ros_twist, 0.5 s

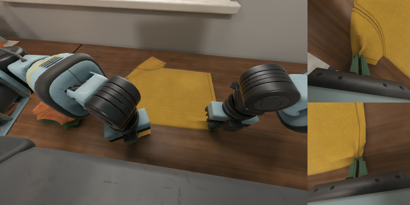R 398 -186 754, 1 -1 -100, -1 -100 1, 5. L 327 92 754, 1 1 -100, 46 -89 0, 5. Base. Head 8 57. Camera 236 10 1115, 54 8 -84, 14 -99 0

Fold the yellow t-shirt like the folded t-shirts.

right_twist: {linear: {x: 0.001, y: -0.001, z: 0.006}, angular: {x: 0.02, y: 0.02, z: 0.00}}
right_gripper: {position: 0.007}
left_twist: {linear: {x: 0.003, y: 0.001, z: 0.023}, angular: {x: -0.02, y: 0.02, z: -0.03}}
left_gripper: {position: 0.007}
cmd_vel: {linear: {x: 0.000, y: 0.000}, angular: {z: 0.000}}
head: {pan: 0.00, tilt: 0.00}
